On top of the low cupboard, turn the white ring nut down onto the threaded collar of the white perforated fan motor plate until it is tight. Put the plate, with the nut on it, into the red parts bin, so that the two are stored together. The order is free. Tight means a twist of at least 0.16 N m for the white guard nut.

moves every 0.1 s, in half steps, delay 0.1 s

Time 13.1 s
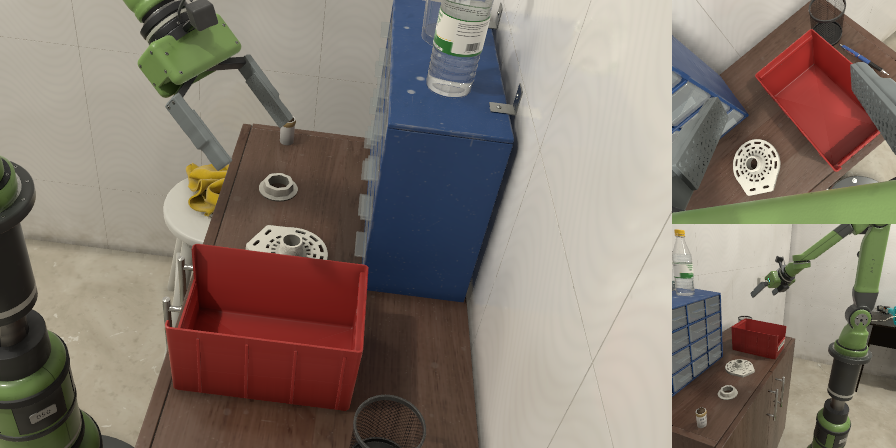C541 R490624419566562458445501416104

hold
R502506505
R502514514503500504495
R503534539504498509500
R504558569508496515491
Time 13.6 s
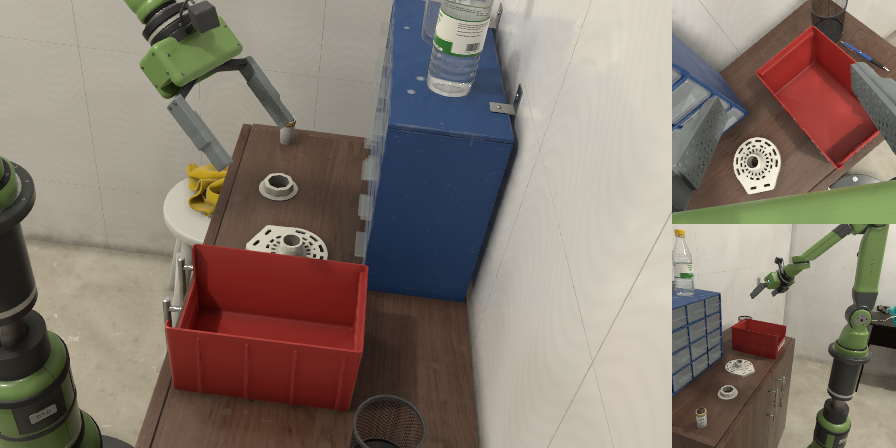C541 R490626422565564459446501416104

R505578594512494521500
R504584605513494524496
R505584607514494525500
R507586608513494524496
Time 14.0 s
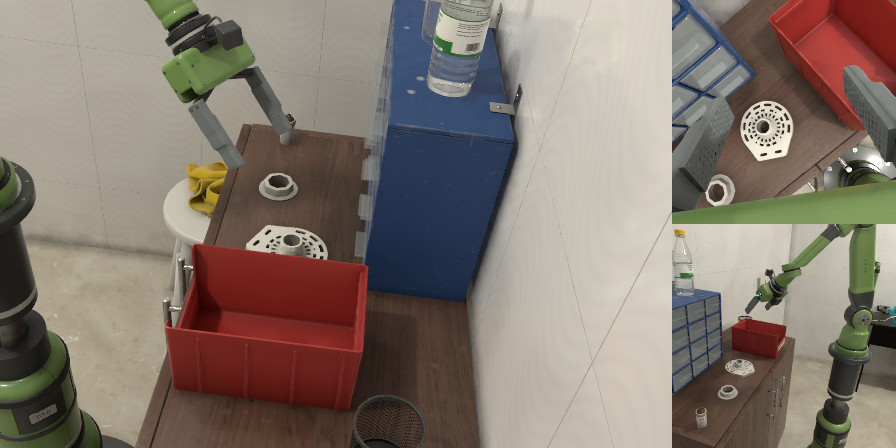C541 R491639438557574465448500415092

R507588611514494525500
R507586611514494525496
R506584610515494523500
R506584610515494523496
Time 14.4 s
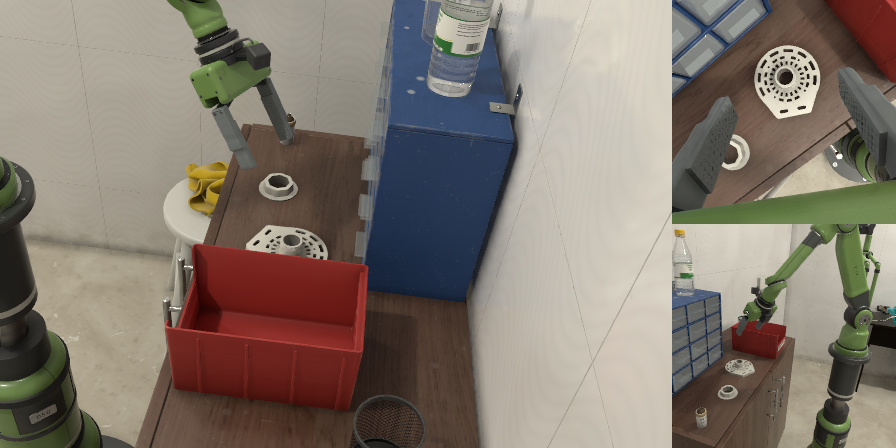C541 R492655458546585473451499413084

R504584609514494525500
R504582609514494525497
R503582606514494525500
R505580603513494522500
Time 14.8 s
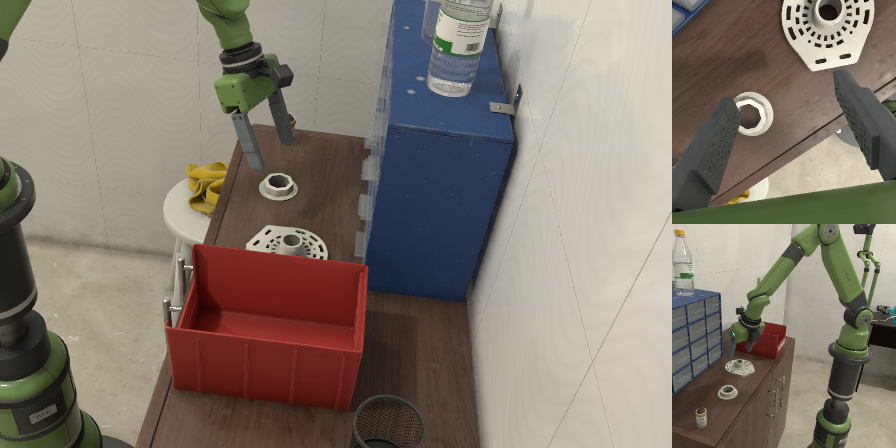C541 R493671478533593482454499411077

R506566583513496518500
R505546558509498513500
R503522530505498507500
R501508512503498504503
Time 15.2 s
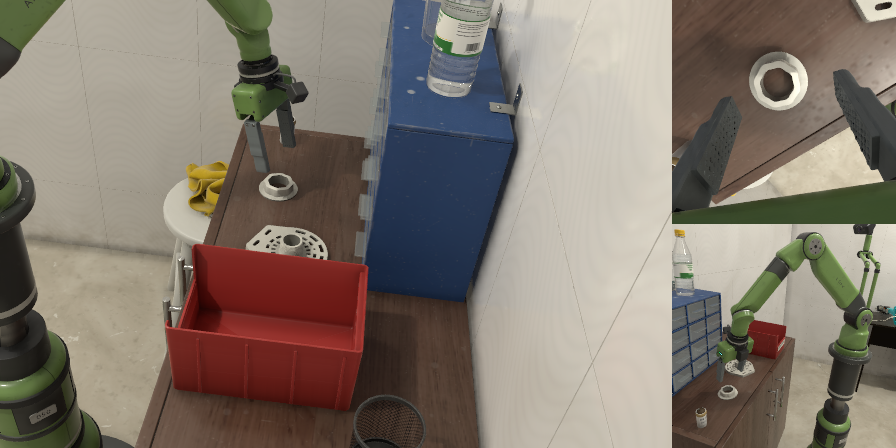C541 R493682492522597488456499410077

R501502503503498499503
R501500498501500498503
R500500500500500500503
R500498500500500500496
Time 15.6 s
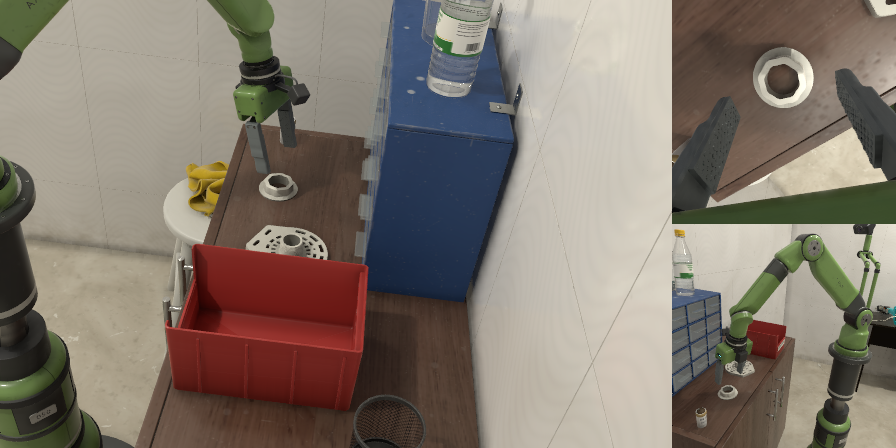C541 R494683493522597489456500410080

R500500500
hold
hold
hold
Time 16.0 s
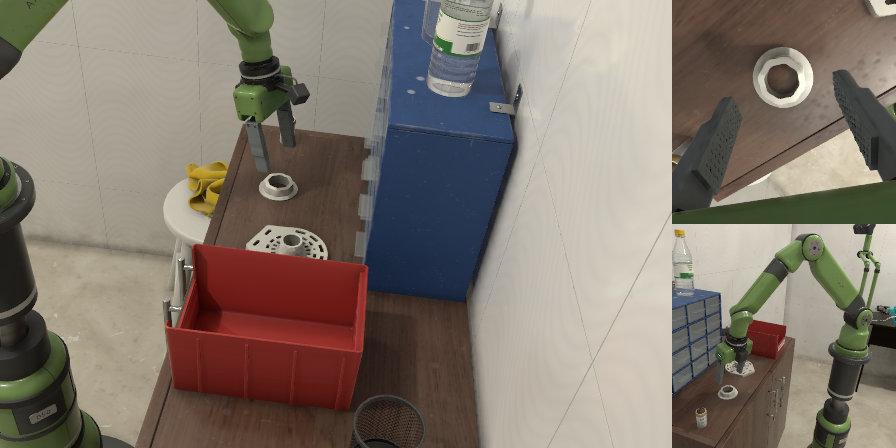C541 R494683493522597490456500410076

R500506500502500505500
R502514501504502509493
R504530502508502520500
R507544504512502526495
R506552505514502529500
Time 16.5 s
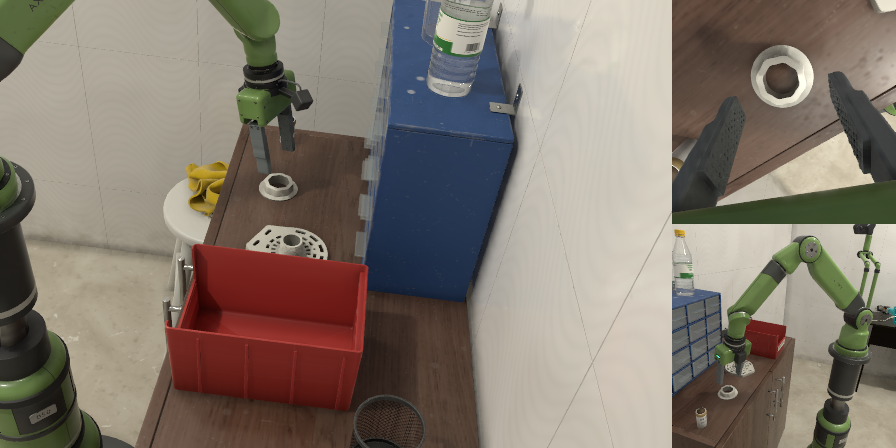C541 R494685493517598492456500410069

R504552504513502524500
R501544503508502515500
R499538502
R500528500
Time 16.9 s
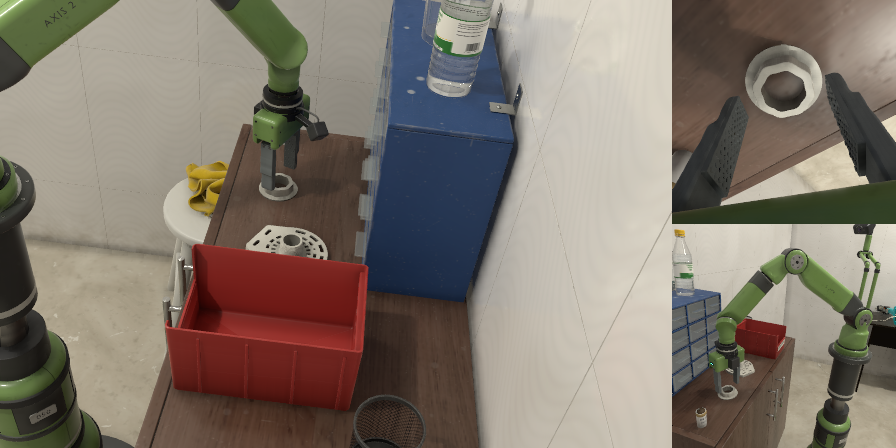C541 R495695494501600499455500411064

R502518501500500500503
R502508501
hold
R500500500500500500495
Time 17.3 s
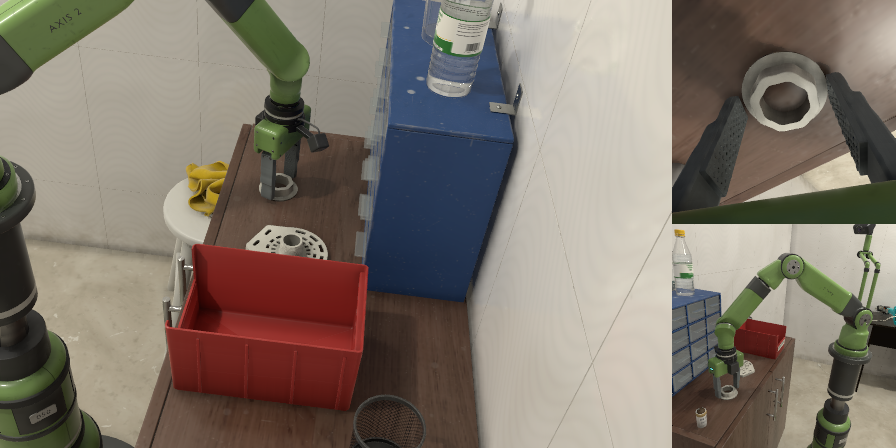C541 R495699494500600500454499411067

R500500500500500500466
hold
hold
hold
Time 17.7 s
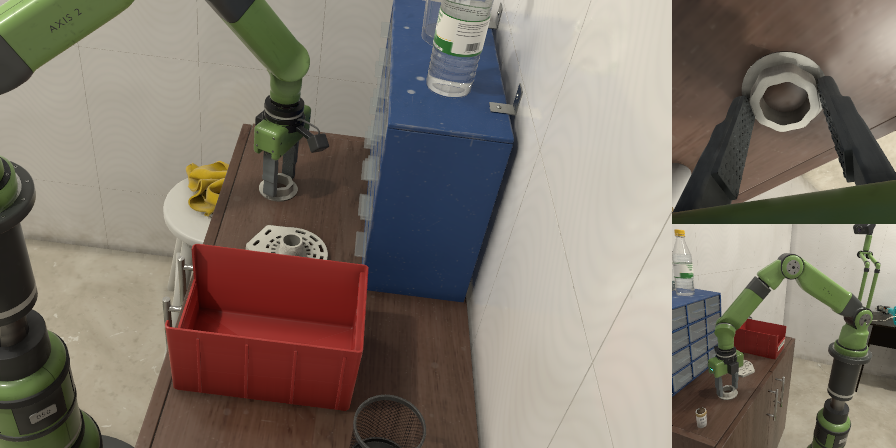C541 R495699494500600500454499411048

hold
hold
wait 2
R501494498
R500486496
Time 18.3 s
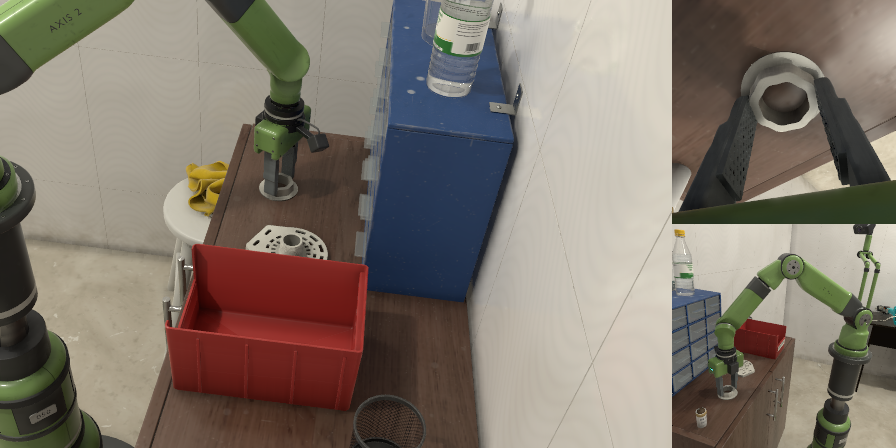C541 R495699494500600500454499411047

R503464486500498500500
R504446473500496500500
R511442447500494500500
R514456422500494500500
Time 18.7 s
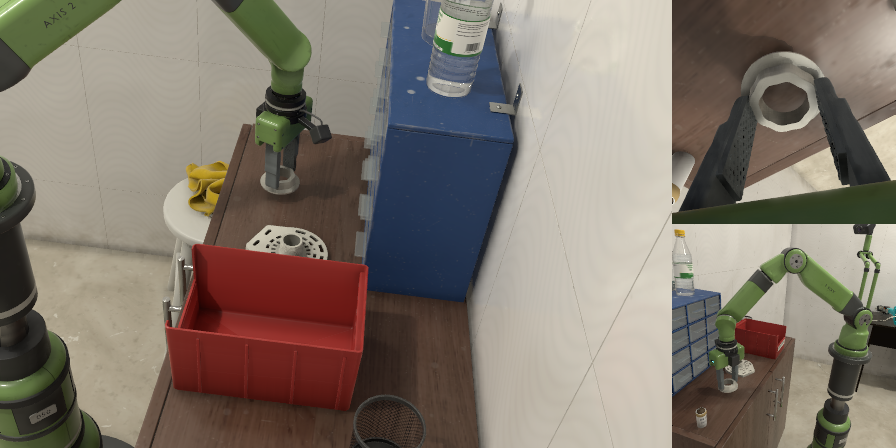C541 R496690490500600500456500410047

R519470400500494500500
R521478390500492500500
R520484387500492500500
R519492389498492499500
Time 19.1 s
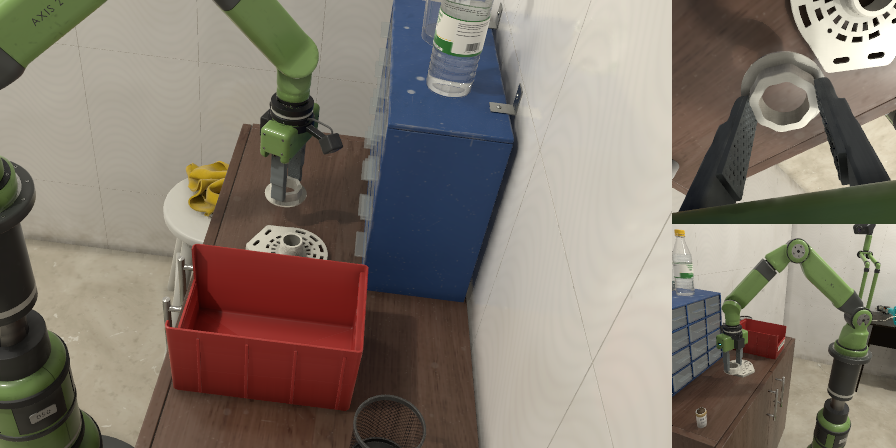C541 R499686473500600500460500408047

R517500399498494499500
R514506413497496501500
R510506440499496502500
R507504468
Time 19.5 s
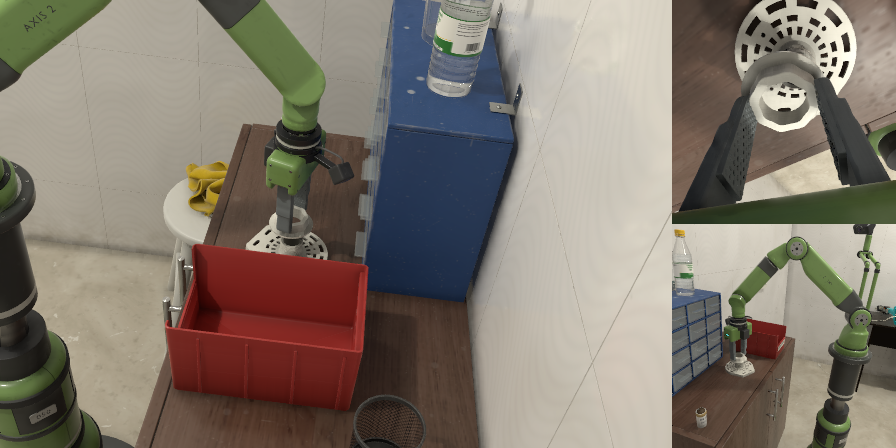C541 R502686455500600500463500407047

R504506488
R502508496
hold
hold
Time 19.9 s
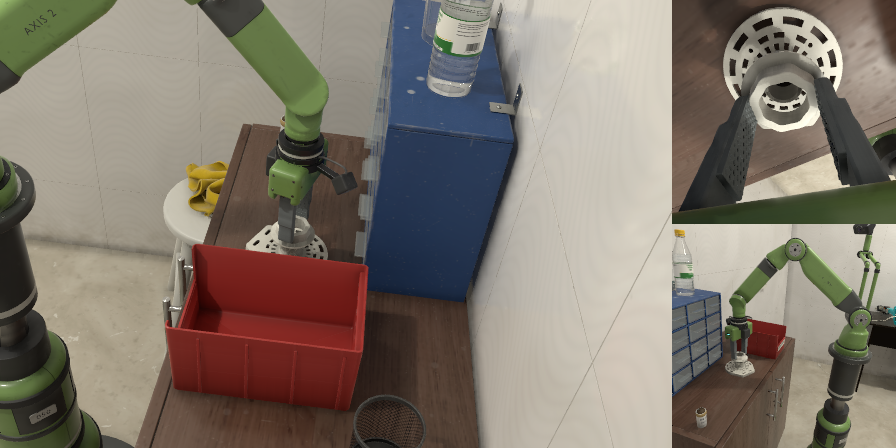C541 R502687452500600500464500407047

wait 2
R499506502501500498500
R500510504
R499516502
R499518502
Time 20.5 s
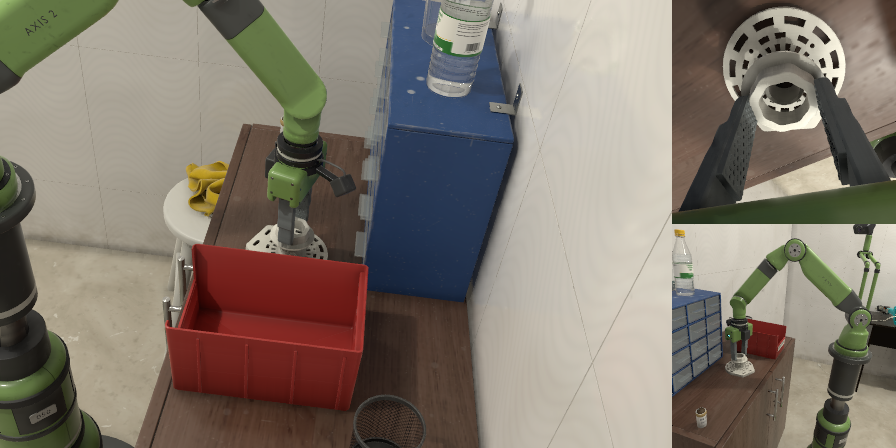C541 R502689452500600500464500407047

R500520500
R500518500501504498500
R500514500501522498500
R500508500500546500500
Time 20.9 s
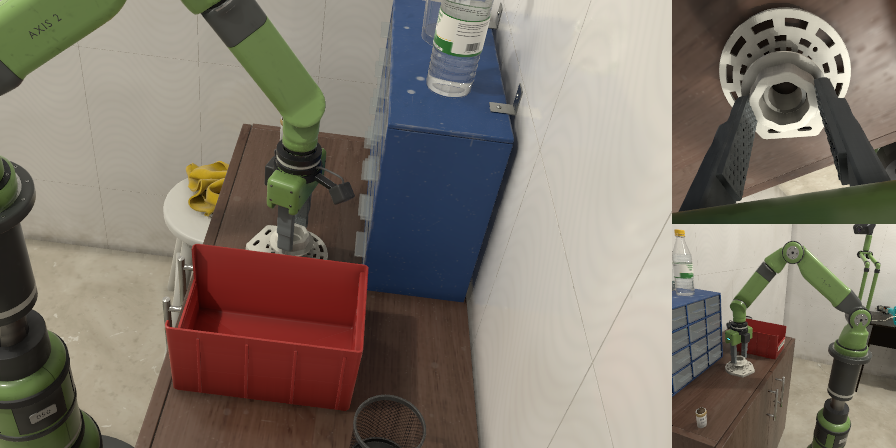C541 R502692452501600500463501407047

R500506500500576500500
R500506500500594500500
R500506500500606500500
R500506500500608500500
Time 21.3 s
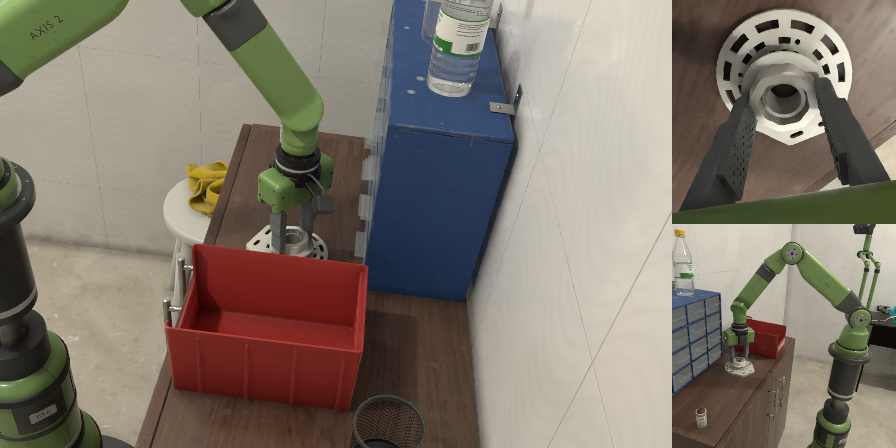C541 R502693452501600500423501436047

R500506500500608500500
R500506500500610500500
R500506500498608499500
R500506500498608499500
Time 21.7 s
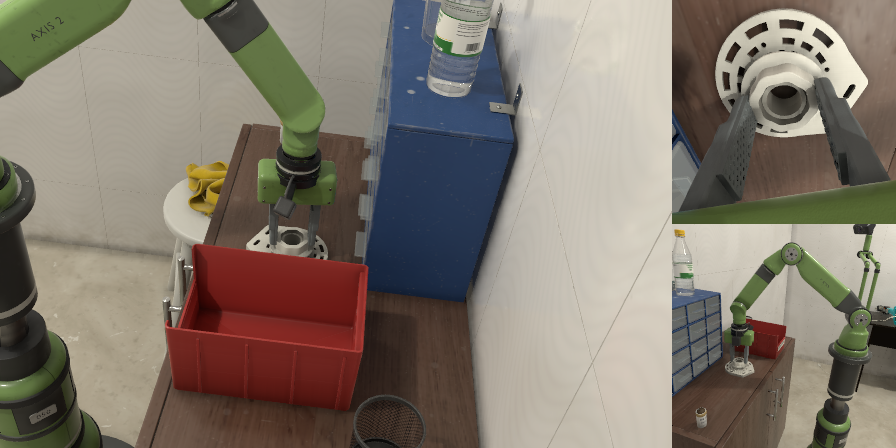C541 R502693452500600500400500509047

R500506500498608499500
R500504500498608499500
R500504500498610499500
R500504500497608501500
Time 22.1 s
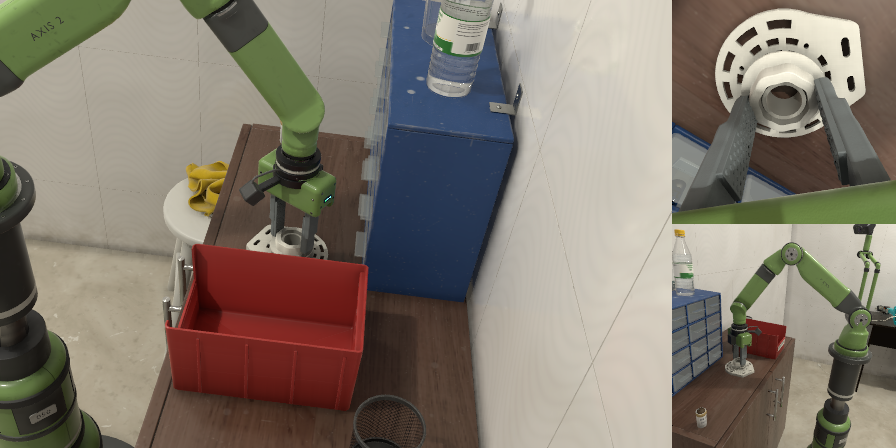C541 R502694452500600500424500564047

R500504500500608500500
R500504500500608500500
R500506500500608500500
R500504500499610502500
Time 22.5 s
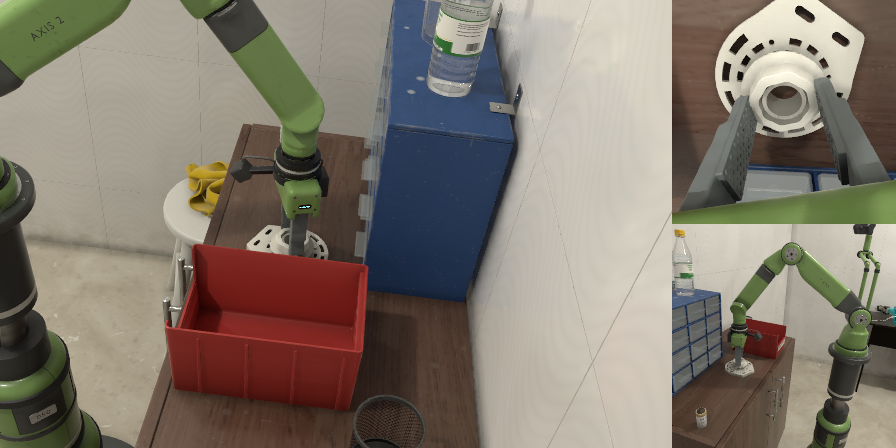C541 R502694452500600500483500599047

R500504500499610502500
R500506500499608502500
R500506500500608500500
R500504500500608500500
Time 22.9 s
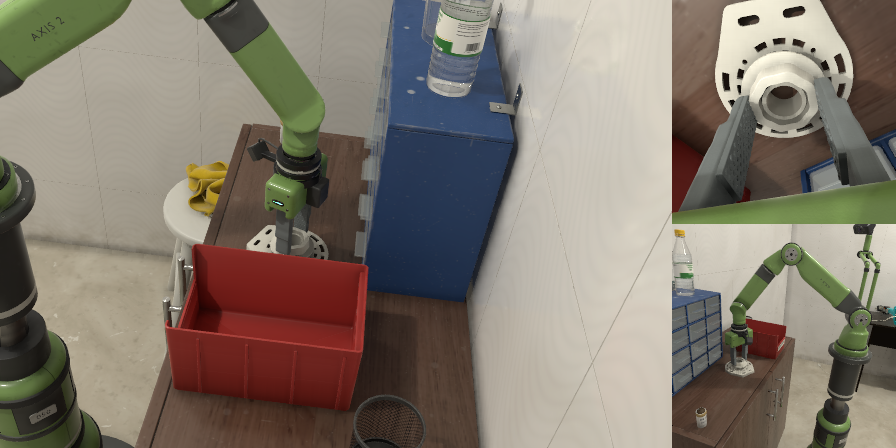C541 R502694453500600500557500582047

R500504500500610500500
R500504500502610501500
R500504500502608501500
R498506499502610501500
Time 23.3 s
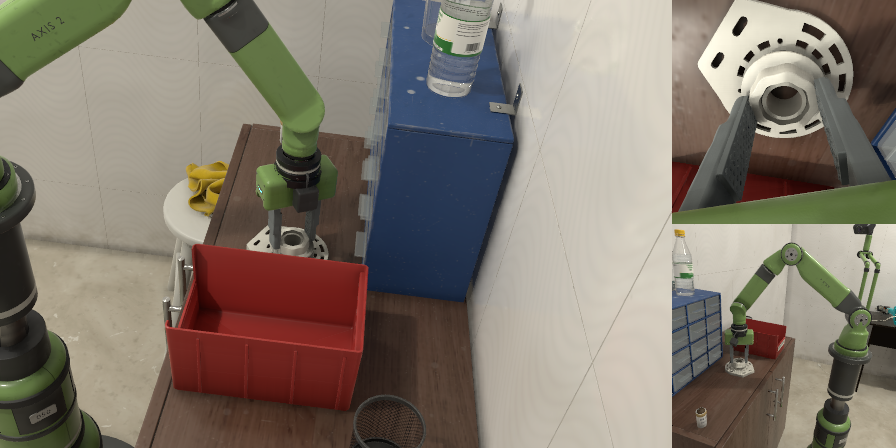C541 R502694453500600500594500534047

R498506499500610500500
R498506499502610501500
R498504499502608501500
R498506499502602501500
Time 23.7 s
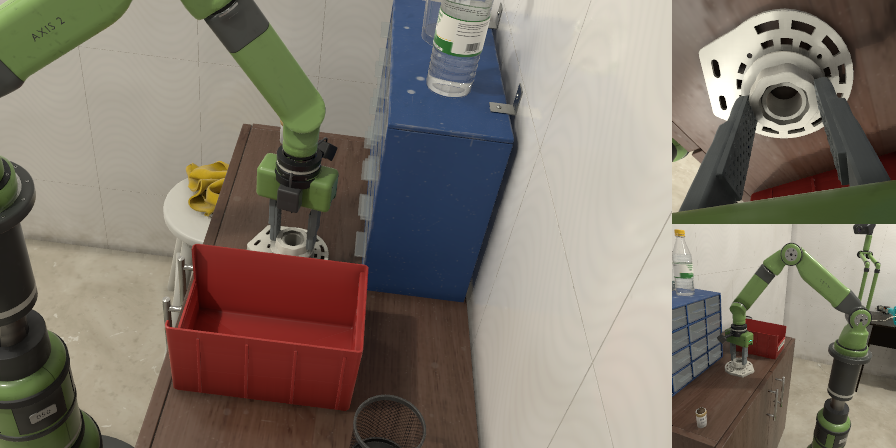C541 R502694453500600500594500465047

R498506499500586500500
R498506499500562500500
R498504499502532501500
hold
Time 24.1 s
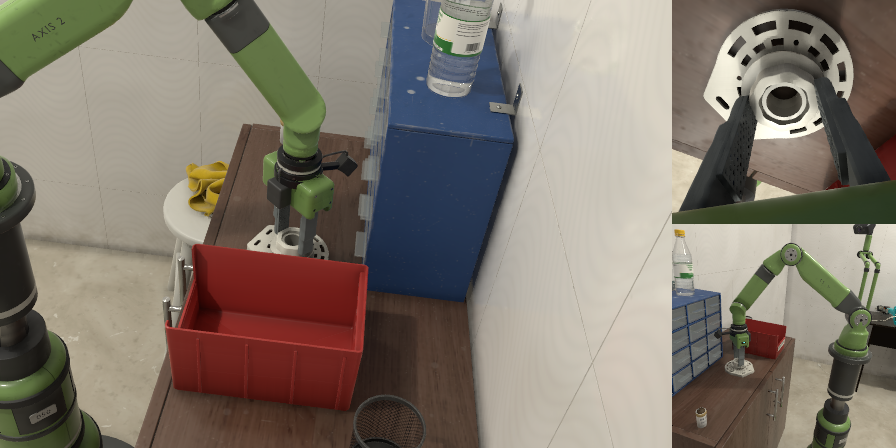C541 R502694452500600500564500423047

hold
hold
R500500500500500500500
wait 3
R500500500500500500515
hold
hold
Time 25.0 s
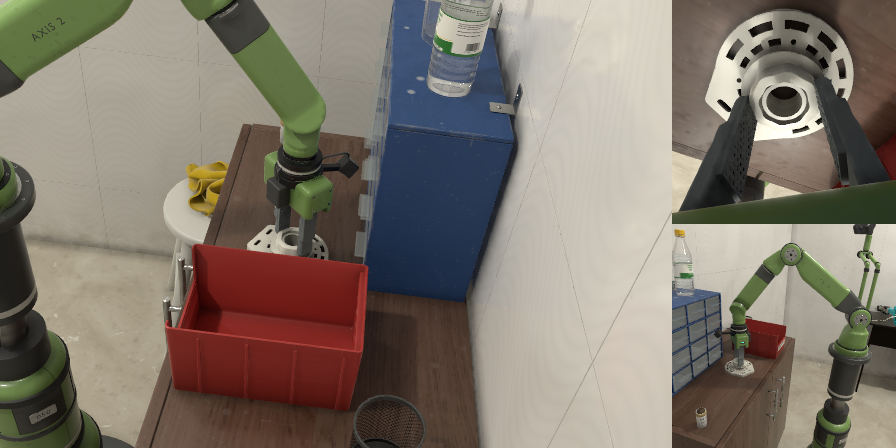C541 R502694452500600500563500422047

hold
hold
hold
R500500500500492500500
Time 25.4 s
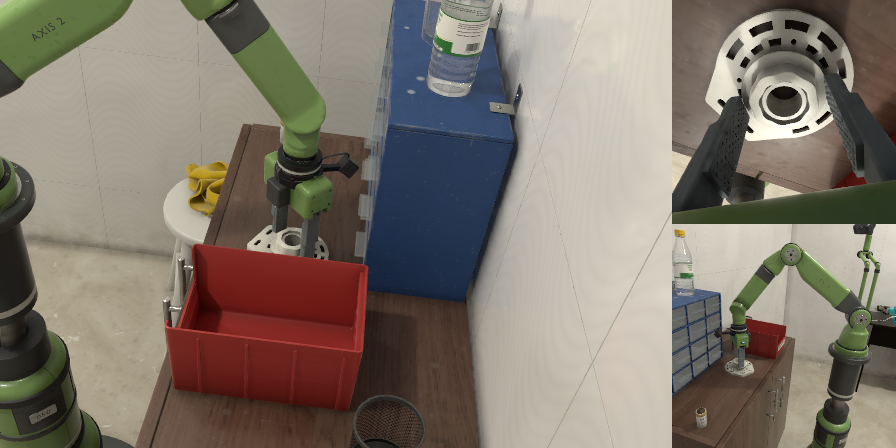C541 R502694452500600500563500422062

R498500499500472500500
R498502499500446500500
R498500499500416500500
R498500499500394500500
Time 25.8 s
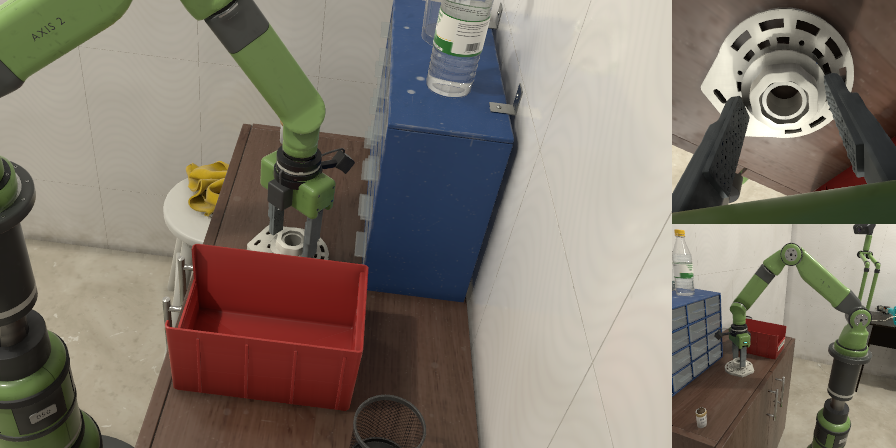C541 R502694452500600500583500444062

R498498499502382501500
R498500499502378501500
R500500500500378500500
R500500500500378500500
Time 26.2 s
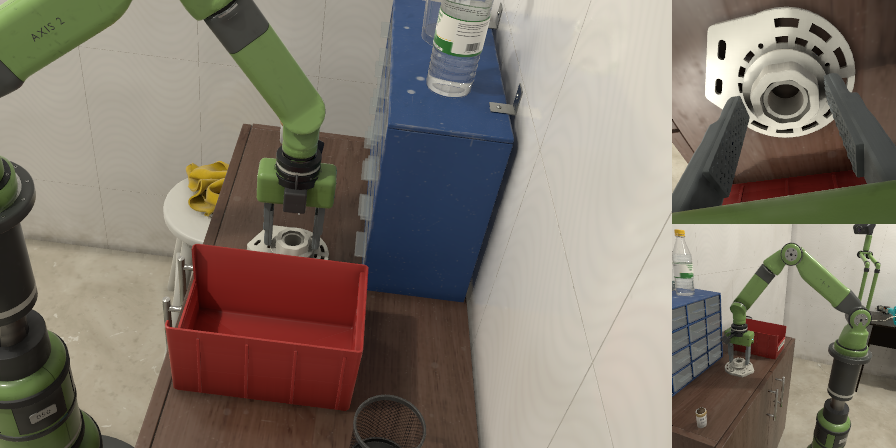C541 R502694452499600501598501518062

R500500500500378500500
R500500500500380500500
R500502500500378500500
R499500502500378500500
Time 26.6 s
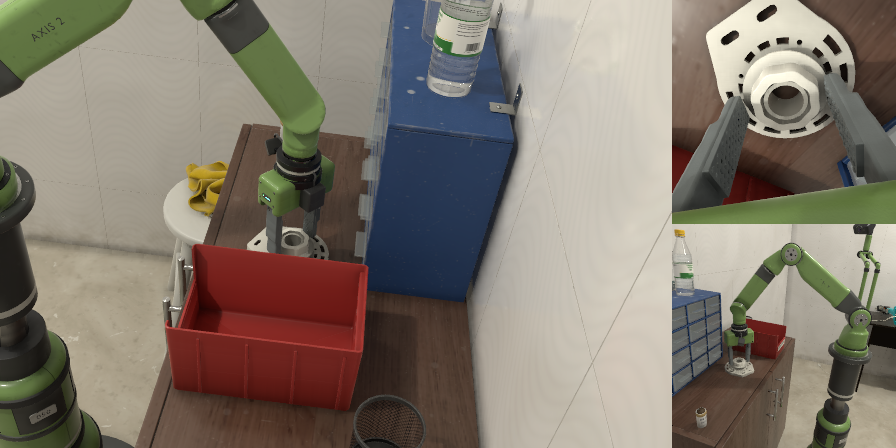C541 R502694452499600500565500576062

R499500502500378500500
R500500500500378500500
R500500500500378500500
R501500498500378500500
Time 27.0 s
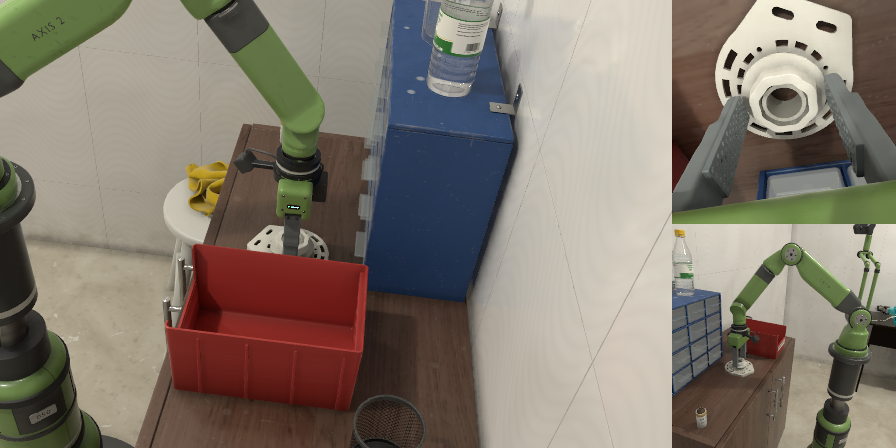C541 R502694452499600499492501600062

R500500500500378500500
R501500498500378500500
R500500500500378500500
R500500500500386500500
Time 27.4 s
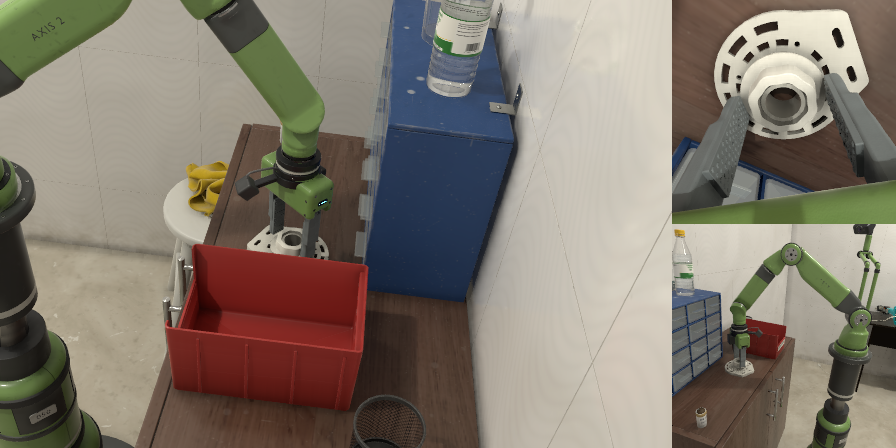C541 R502694452500600499418500557062

R500500500500406500500
R500500500500430500500
R500500500500462500500
hold
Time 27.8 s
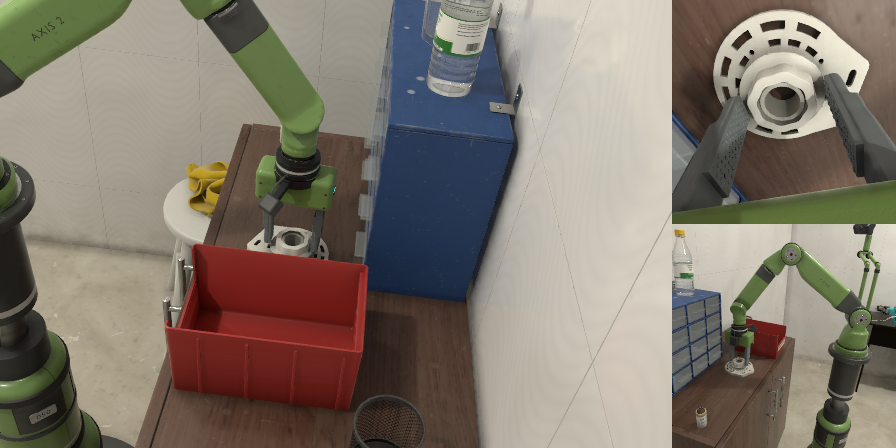C541 R502694452500600499401500513062

R500500500500498500500
R500500500500500500471
hold
hold
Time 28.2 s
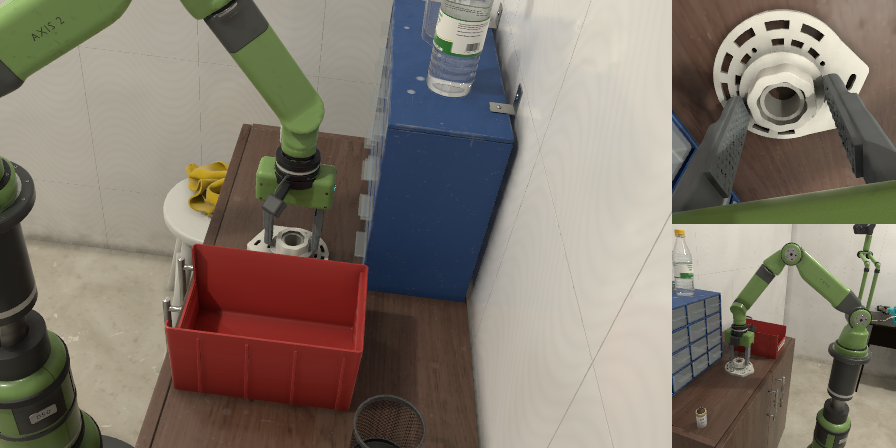C541 R502694452500600499401500510057

hold
hold
hold
R500500500500506500500
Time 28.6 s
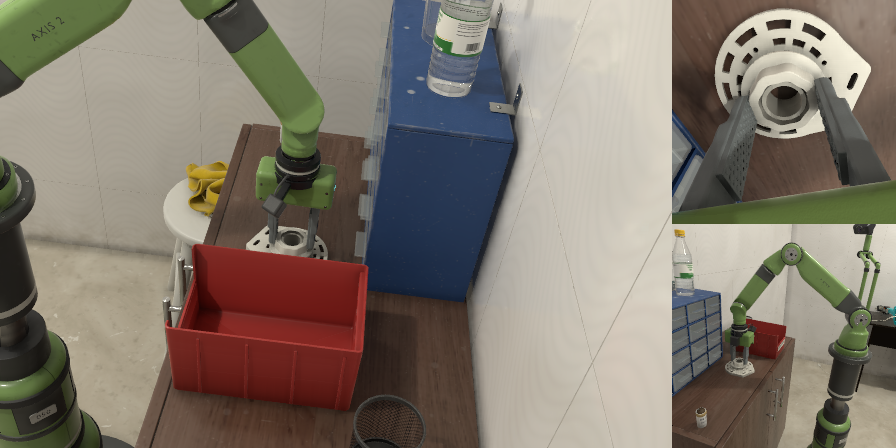C541 R502694452500600499401500510047

R500502500500526500500
R500502500500552500500
R500504500500584500500
R500504500500606500500
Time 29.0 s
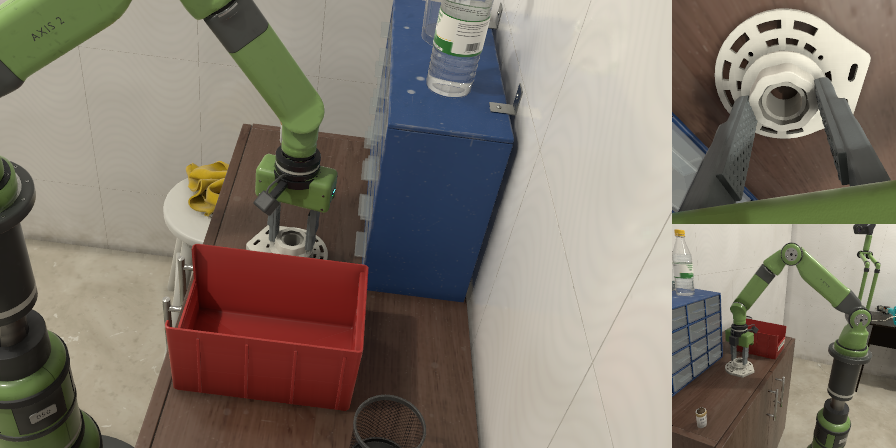C541 R502694452500600499408500538047

R500504500500618500500
R500504500500620500500
R500502500500622500500
R500502500500622500500
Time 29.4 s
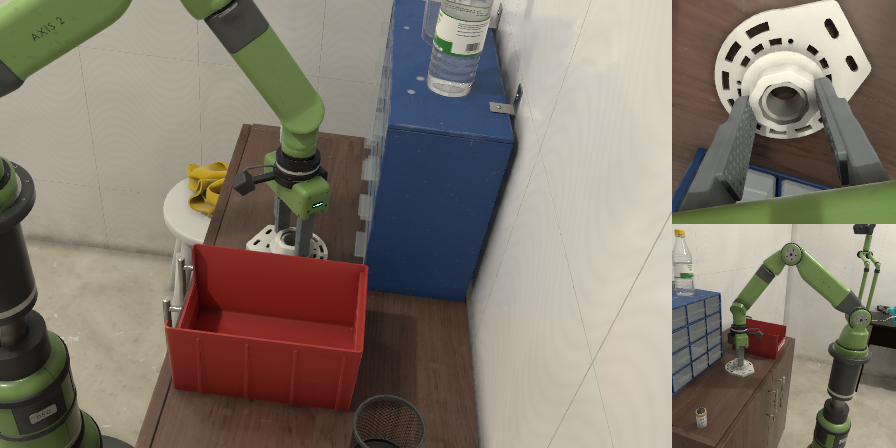C541 R502694452500600499460500592047

R500502500500622500500
R500502500500622500500
R500502500500620500500
R500502500500622500500
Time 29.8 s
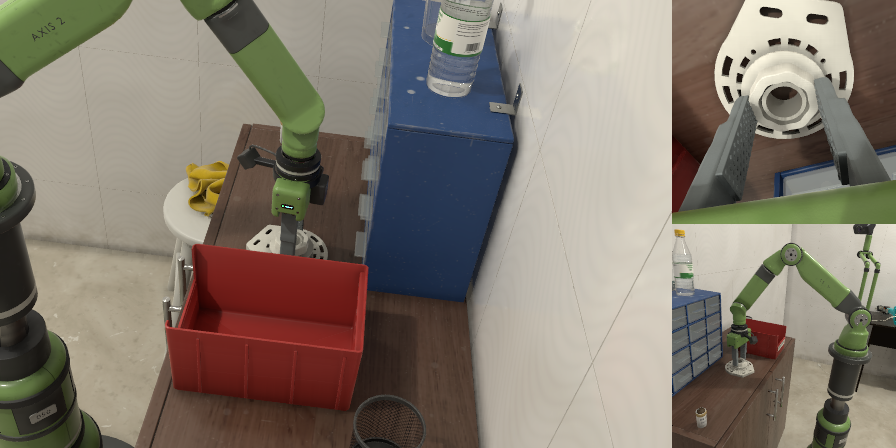C541 R502694452499600500536500593047

R500504500500622500500
R500504500500622500500
R500504500500620500500
R500504500500620500500
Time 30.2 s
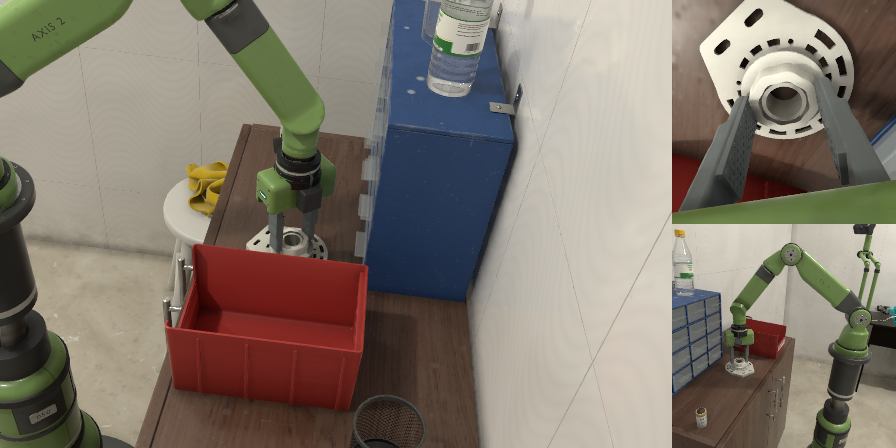C541 R502694452499600500591500541047

R500504500500620500500
R501504498500622500500
R501504498500620500500
R501504498500614500500
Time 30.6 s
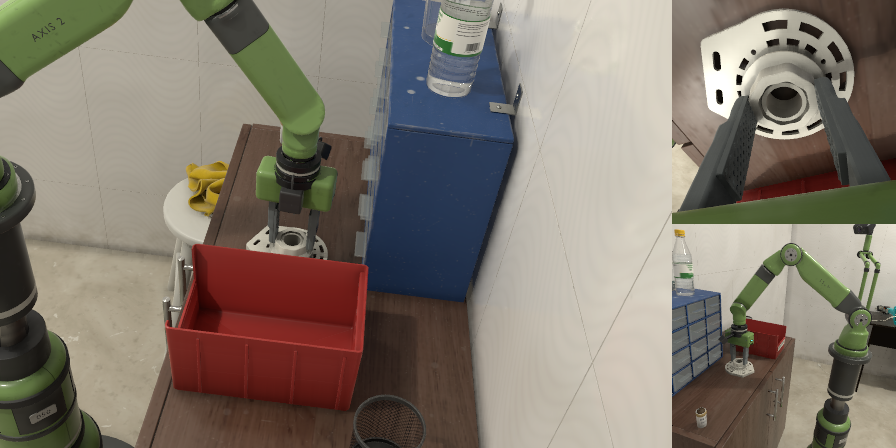C541 R502694452500600501597501474047

R501504498500596500500
R500502500500570500514
R500502500500538500500
hold
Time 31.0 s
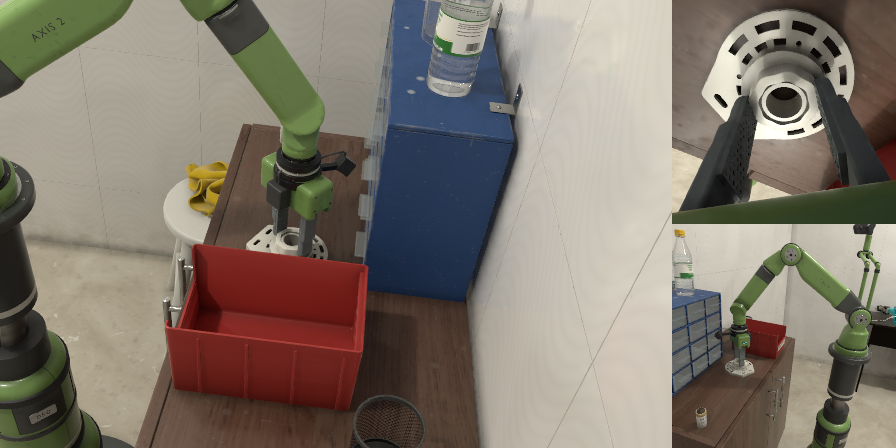C541 R502694452500600501567501426047

hold
hold
hold
R500500500500492500500
R500498500500474500500
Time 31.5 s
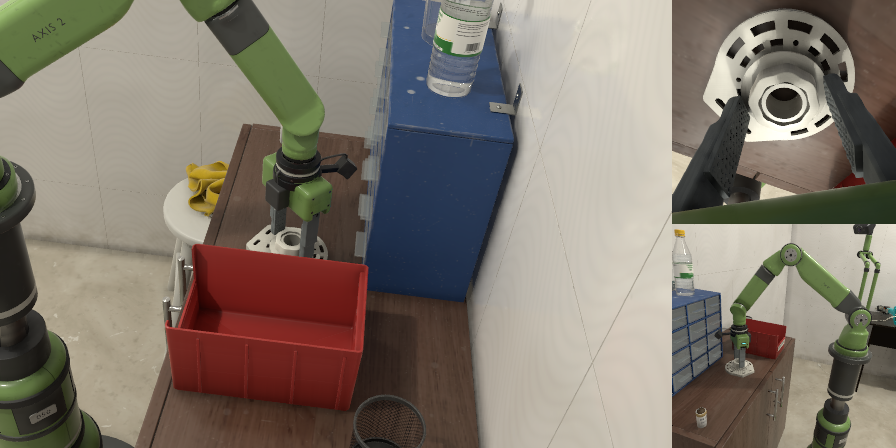C541 R502695452500600501566501425061

R500498500500448500500
R500498500500416500500
R500498500500392500500
R500500500500380500500
